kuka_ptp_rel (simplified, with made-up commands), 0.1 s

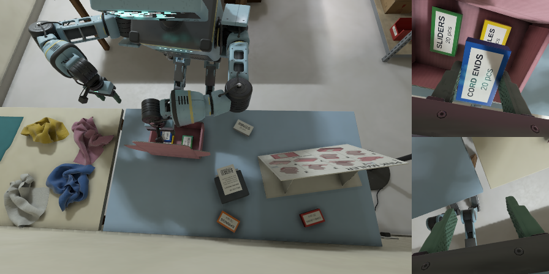R joints 144 60 -95 123 106 -95 64, 423 -264 150, 0 0 -100, 0 -100 0, 70. L joints 132 14 -90 86 99 -94 79, 528 25 123, -1 1 -100, 12 -99 -1, 50. Torso joints 305. Base. Camera 810 310 980, -32 -12 -94, -20 98 -6

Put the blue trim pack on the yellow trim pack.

R: PTP_REL {A1 0.00, A2 -0.07, A3 0.00, A4 -0.02, A5 0.01, A6 0.00, A7 0.05}
L: PTP_REL {A1 -0.07, A2 -0.34, A3 0.03, A4 -0.39, A5 -0.07, A6 0.00, A7 -0.05}
L: GRIP(41.1)
